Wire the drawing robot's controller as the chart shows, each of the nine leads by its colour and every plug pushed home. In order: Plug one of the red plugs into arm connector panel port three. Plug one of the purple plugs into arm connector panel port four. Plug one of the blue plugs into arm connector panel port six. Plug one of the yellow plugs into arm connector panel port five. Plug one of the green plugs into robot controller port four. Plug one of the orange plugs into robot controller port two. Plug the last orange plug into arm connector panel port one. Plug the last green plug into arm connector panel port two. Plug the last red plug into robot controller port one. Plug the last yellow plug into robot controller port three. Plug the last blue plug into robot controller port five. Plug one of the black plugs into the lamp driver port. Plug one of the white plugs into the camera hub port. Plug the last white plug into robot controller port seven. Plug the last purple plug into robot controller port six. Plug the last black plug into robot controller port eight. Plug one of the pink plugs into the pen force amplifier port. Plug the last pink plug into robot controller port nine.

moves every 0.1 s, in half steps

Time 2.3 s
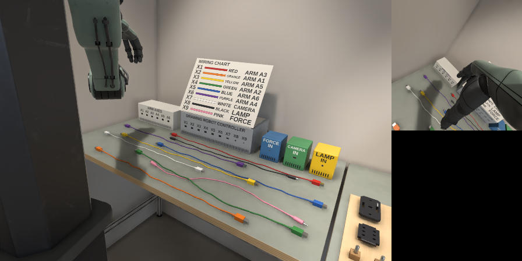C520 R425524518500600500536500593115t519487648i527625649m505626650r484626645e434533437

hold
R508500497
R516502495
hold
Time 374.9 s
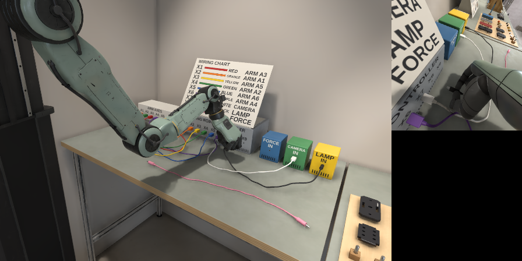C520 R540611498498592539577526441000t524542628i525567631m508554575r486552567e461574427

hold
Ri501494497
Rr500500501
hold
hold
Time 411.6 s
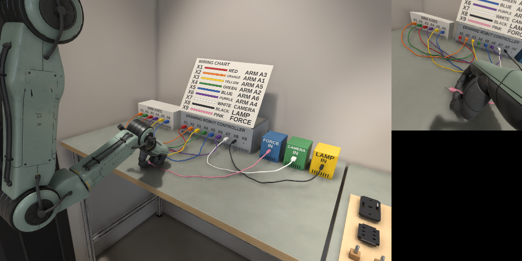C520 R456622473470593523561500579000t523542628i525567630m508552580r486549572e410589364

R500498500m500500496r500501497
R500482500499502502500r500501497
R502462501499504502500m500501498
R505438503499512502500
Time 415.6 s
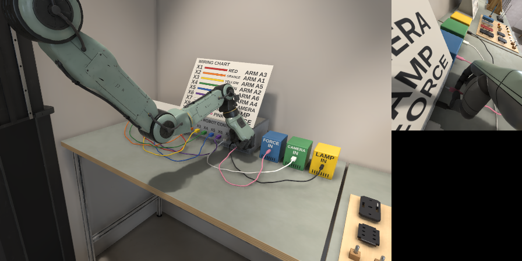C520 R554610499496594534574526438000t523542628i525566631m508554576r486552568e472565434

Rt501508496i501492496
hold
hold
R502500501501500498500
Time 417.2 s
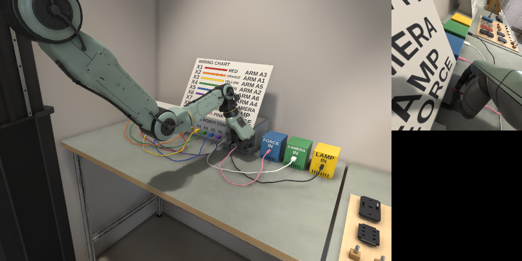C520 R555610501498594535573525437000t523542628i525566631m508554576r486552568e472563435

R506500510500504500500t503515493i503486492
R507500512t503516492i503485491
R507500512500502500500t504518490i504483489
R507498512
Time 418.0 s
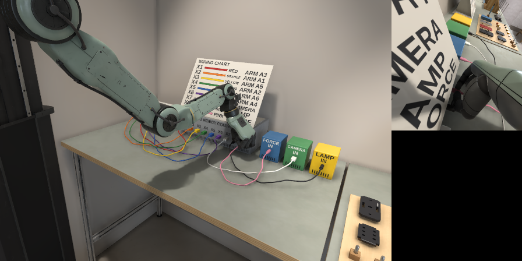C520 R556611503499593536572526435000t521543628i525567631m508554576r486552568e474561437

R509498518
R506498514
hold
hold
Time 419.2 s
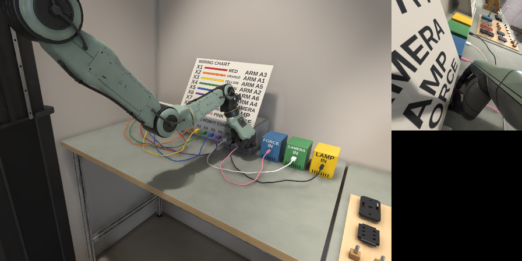C520 R556611503499593536572526435005t521538628i524572631m508554577r486552568e474561437

Rt501496500m500498509r500497508
R498496499t501499501i499503500m500498509r500497508
R496484494501500498500t501501501m500500507r500499506
R491472487504498497500i500499500r500500504
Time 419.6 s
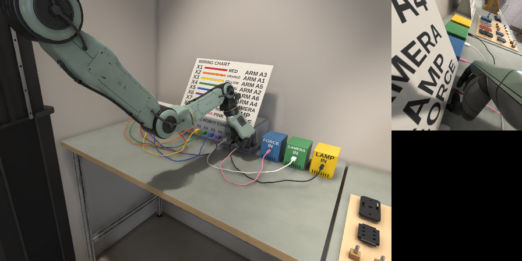C520 R556609502500593536572525436009t522537629i523577631m508552588r486549578e473562437

R483458476505496494500i500499500m500501503
R478446467509496491500r500500501
R473444460510494489500
R470444456512492490500
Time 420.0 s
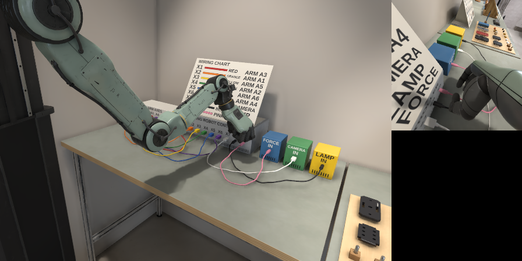C520 R551597495505590543577524440008t522537629i523576631m508552590r486549579e467570429

R468444455512492488500t500498500i500501500
R463442448512494488500t500495500i500505500
R458438441512494490500t500491501i499508499
R457436439509494491500t500490501i499510500
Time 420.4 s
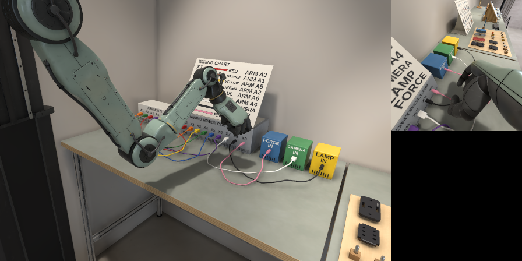C520 R542583483511585551581522446018t522530629i523583630m508553590r486549579e460578419

R460440440505496494500t499490502i498510502
R467450450504496497500t496490508i497510508
R474462463t496489513i497510513
R484476479t499490514i499506513
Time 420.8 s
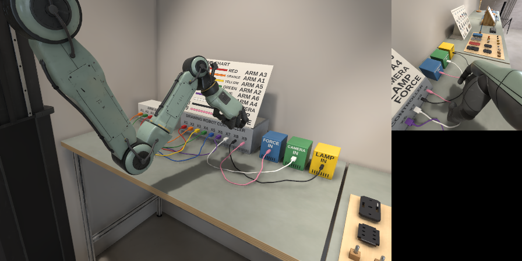C520 R535573473512583554583521449040t519516641i519597642m508553590r486549579e456582414

R495490493t501494509
Rt501498504i500503504
Rt500499501
R500500500t500501500
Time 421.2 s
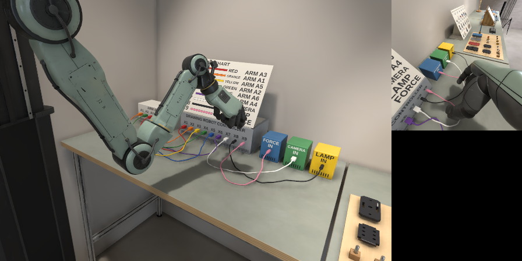C520 R535572473511584553583521449045t520512647i519601648m508553590r486549579e457581414

Rt500499500
hold
hold
hold
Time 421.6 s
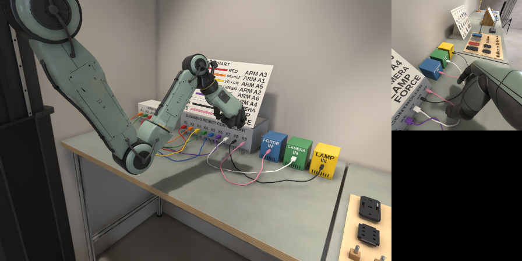C520 R535572473511584553583521449046t520511647i519601648m508553590r486549579e457581414

hold
hold
hold
hold
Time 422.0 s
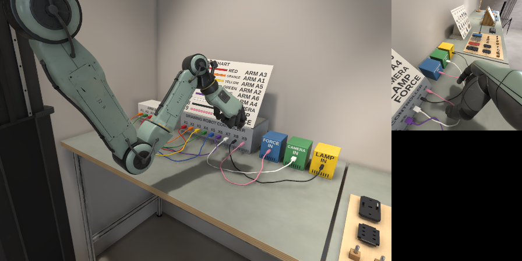C520 R535572473511584553583521449046t520511647i519601648m508553590r486549579e457581414

done
